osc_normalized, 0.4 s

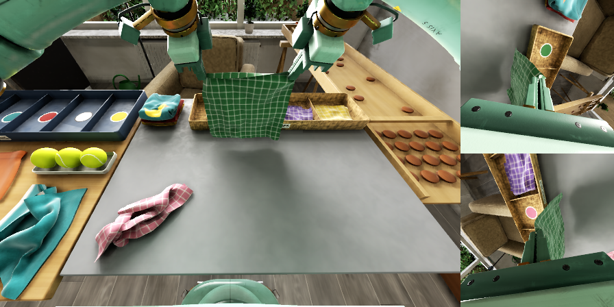R 604 -157 1033, 46 10 -88, -89 4 -45, 2. L 602 71 1034, 46 -9 -88, 89 5 46, 2. Base. Head 0 52. Camera 216 0 1205, 62 0 -78, 0 -100 0

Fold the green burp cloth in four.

[-0.148, 0.000, -0.177, -0.006, 0.026, 0.004, 1.00, -0.149, 0.007, -0.177, -0.006, 0.038, -0.004, 0.90, 0.000, 0.000, 0.000, 0.000, 0.000]
